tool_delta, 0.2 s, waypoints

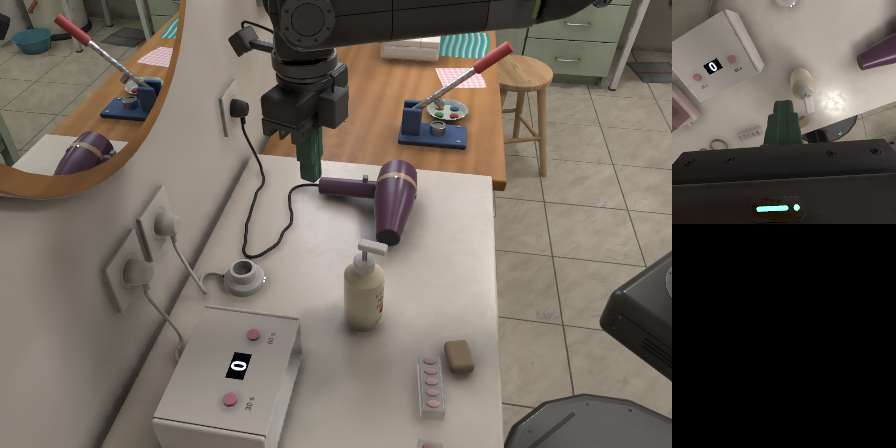R -35 404 570, 1 100 0, 50 -1 87, 0. Camera 703, -1 65 76, 100 1 0

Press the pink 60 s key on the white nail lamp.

R508465521500501491501
